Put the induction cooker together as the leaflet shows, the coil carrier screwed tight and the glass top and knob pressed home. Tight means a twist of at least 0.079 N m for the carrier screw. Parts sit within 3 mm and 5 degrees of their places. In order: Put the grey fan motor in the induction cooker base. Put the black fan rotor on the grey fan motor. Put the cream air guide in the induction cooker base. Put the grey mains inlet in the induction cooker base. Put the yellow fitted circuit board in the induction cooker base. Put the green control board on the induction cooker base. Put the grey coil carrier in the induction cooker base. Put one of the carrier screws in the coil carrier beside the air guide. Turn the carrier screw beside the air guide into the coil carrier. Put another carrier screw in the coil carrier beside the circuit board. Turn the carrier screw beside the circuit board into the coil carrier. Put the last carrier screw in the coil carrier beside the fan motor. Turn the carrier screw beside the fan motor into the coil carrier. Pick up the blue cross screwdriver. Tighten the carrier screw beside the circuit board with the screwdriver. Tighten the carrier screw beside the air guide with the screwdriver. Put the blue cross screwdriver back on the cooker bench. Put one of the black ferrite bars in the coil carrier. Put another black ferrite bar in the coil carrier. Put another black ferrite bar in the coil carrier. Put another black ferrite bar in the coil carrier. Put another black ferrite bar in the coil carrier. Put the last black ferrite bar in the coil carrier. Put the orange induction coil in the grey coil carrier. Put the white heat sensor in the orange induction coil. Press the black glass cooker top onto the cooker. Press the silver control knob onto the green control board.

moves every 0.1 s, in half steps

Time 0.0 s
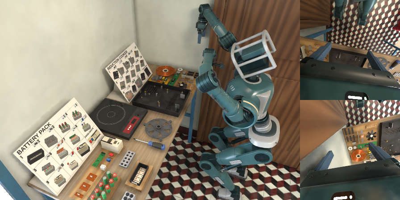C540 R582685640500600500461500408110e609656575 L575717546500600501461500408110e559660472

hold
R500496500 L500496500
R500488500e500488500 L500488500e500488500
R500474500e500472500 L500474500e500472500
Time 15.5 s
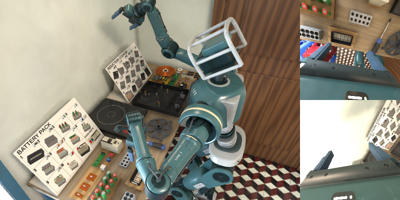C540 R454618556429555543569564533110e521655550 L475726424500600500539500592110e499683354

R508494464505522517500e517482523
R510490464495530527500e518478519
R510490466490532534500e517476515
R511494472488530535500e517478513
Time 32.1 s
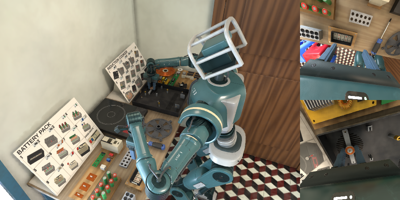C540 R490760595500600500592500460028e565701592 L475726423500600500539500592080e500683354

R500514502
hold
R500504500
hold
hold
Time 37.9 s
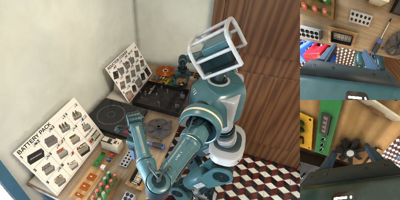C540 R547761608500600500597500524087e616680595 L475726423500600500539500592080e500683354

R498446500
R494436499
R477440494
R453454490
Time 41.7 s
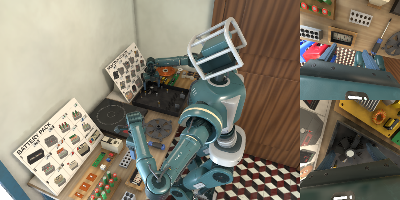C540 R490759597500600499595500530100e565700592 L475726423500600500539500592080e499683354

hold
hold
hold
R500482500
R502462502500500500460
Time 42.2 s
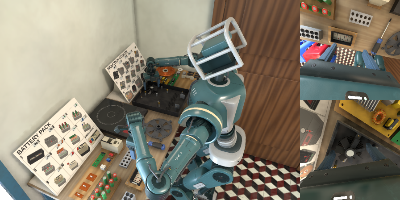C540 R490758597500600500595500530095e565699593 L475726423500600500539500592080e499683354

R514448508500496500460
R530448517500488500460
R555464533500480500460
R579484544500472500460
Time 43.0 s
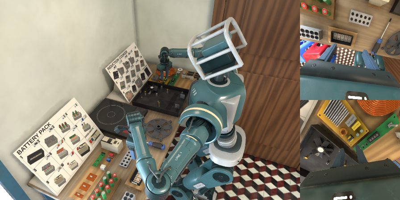C540 R517748612500600500579500561029e592690599 L475726423500600500539500592080e499683354

R598500555500462500500
R596500555500462500500
R596500555500464498500
R598500555500464498500
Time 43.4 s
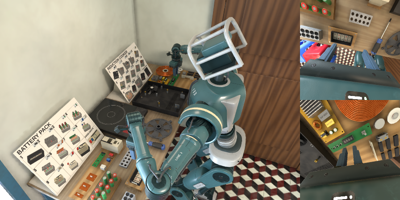C540 R539748625500600500559500581017e608684597 L475726423500600500539500592080e499683354

R588506549500466500500
R575510541500472500500
R548518528500482500500
R525524514500490500500
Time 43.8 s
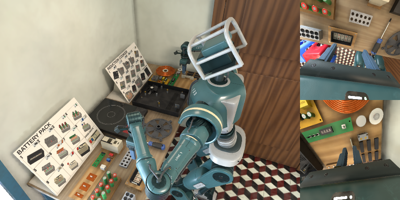C540 R554750634500600500541501591017e617679595 L475726423500600500539500592080e499683354

R509516506
hold
hold
hold
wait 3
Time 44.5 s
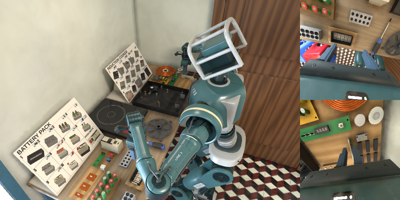C540 R555752634500600500539500592017e617679595 L475726423500600500539500592080e499683354

R498512498
R496524499
R498530500500500498500
R498528500
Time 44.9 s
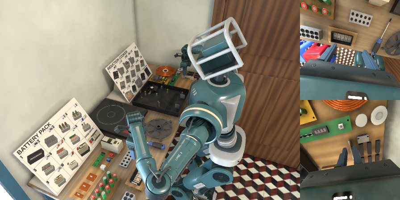C540 R555756634500600499539500592017e616680595 L475726423500600500539500592080e499683354

R498524500
R500520500
hold
hold
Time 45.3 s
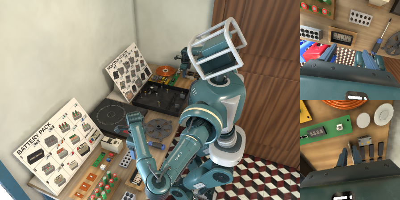C540 R555761634500600499539500592017e615681595 L475726423500600500539500592080e499683354

R500500500
R500500500500500500482
hold
hold
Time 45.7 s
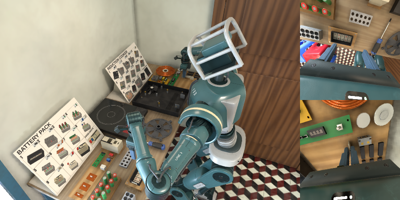C540 R555760634500600500539500592003e615681595 L475726423500600500539500592080e499683354

hold
hold
hold
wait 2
R498484498498500500500
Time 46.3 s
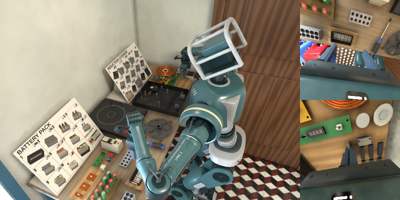C540 R555760634501600500539500592002e615681595 L475726423500600500539500592080e499683354

R498466498
R498446498
R497436496500502500500
R488440488500514500500
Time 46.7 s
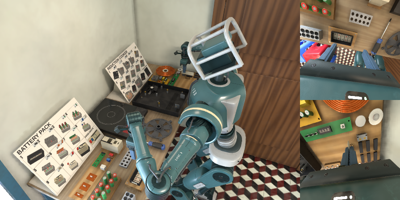C540 R554748634500600499541501591002e617679595 L475726423500600500539500592080e499683354

R471452475500528500500
R450472460500546500500
R435490447500560500500
R426498439500568500500
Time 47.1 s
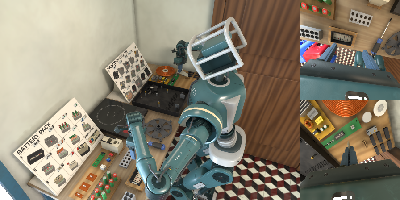C540 R543743624500600500572500570002e614681596 L475726423500600500539500592080e499683354

R421500435500572500500
R419500436500574500500e443522513
R421500435500576500500
R421500435500576500500
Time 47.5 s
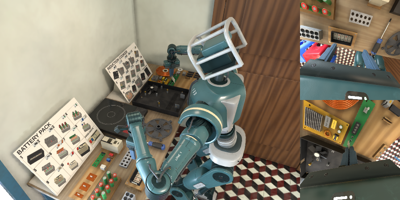C540 R525743610500600500598500521002e602686598 L475726423500600500539500592080e499683354

R421502435498574500500
R424502439500570500500
R431508444500564500500
R447526457500550502500
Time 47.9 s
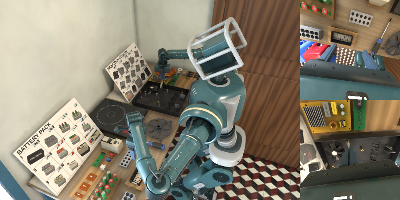C540 R509744597500600500596499472002e586692598 L475726423500600500539500592080e499683354

R467540474500532502500
R483542487500516500500
R495532495500506500500
R500518498
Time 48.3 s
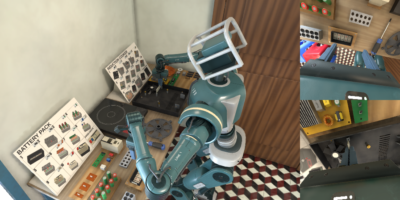C540 R506752594500600500592500461002e582696597 L475726423500600500539500592080e499683354

hold
hold
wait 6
R500504502
R501510504
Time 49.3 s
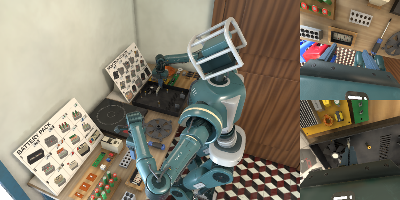C540 R506753594500600500592500461002e582696597 L475726423500600500539500592080e499683354

R501512504
R500510502
hold
hold
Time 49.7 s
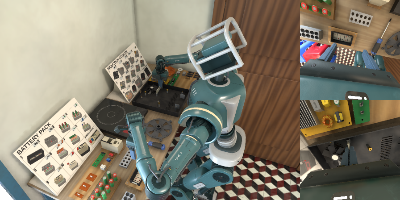C540 R506755595500600500592500461002e582697597 L475726423500600500539500592080e499683354

hold
R500510500
R500520500
R500522500
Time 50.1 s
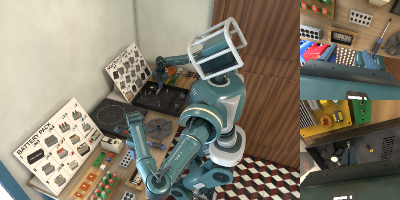C540 R506757595500600500592500461002e582697597 L475726423500600500539500592080e499683354

R500516500
hold
hold
hold
R500500500500500500514
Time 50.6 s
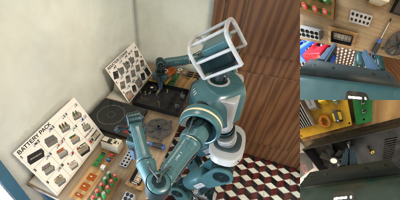C540 R506759595500600500592500461002e582698597 L475726423500600500539500592080e499683354

R500500500500500500511
hold
hold
hold
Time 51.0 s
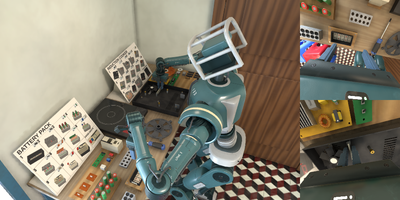C540 R506759595500600500592500461013e582698597 L475726423500600500539500592080e499683354

hold
R500484500
R502464502500498500533
R512450510500490500500
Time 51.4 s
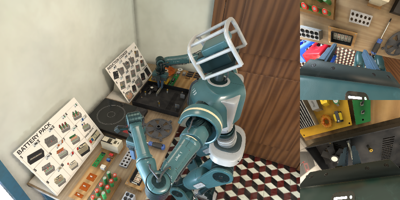C540 R507755595500600500592500461017e582697597 L475726423500600500539500592080e499683354

R525448524500480500500
R543464545498462500500
R560486560498446500500
R572498570500436500500
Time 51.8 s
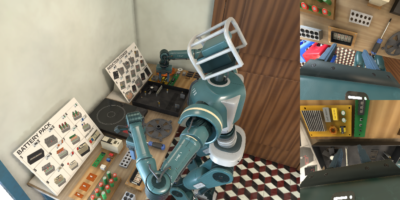C540 R516748604500600499599500488046e591692599 L475726423500600500539500592080e499683354

R579500575502432500500
R582500578500430500500
R580500579500428500500
R578500579500428500500
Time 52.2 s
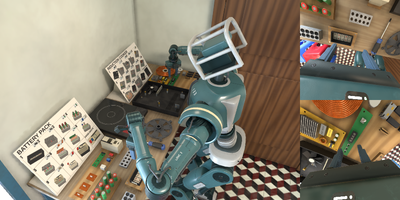C540 R533748621500600499592500539046e604686598 L475726423500600500539500592080e499683354

R580500579500428500500
R580500579502430500500
R577502575502432500500
R565512565500440500500
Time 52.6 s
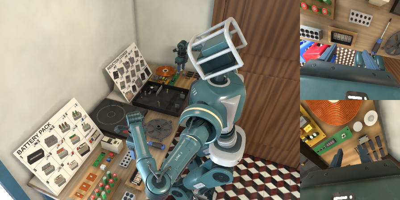C540 R550748638500600499560501580046e612682596 L475726423500600500539500592080e499683354

R552522551500454500500
R530528529502472500500
R512528512502488500500
R503518504
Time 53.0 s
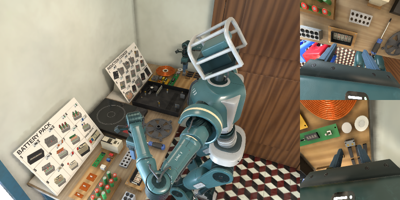C540 R557753645500600499540501592046e612683596 L475726423500600500539500592080e499683354

hold
hold
hold
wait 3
R500512500500498500500
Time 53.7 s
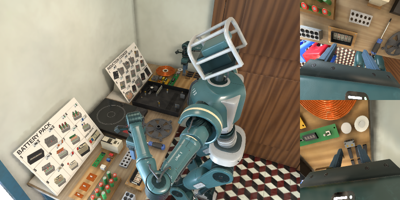C540 R557754645500600499540501592046e612683596 L475726423500600500539500592080e499683354

R500524500
R500532500
R498532500
R498526500
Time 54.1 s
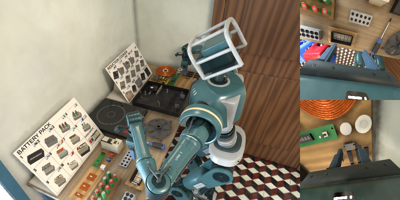C540 R557760645500600499539501592046e611685597 L475726423500600500539500592080e499683354

R500520500
hold
R500504500
hold
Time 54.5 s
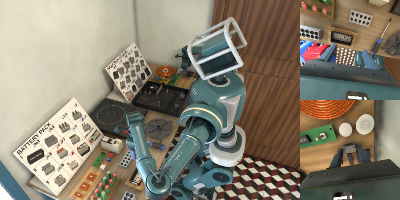C540 R557763645500600499539501592046e610685597 L475726423500600500539500592080e499683354

R500500500500500498460
R500500500500500498460
R500500500500500500460
hold
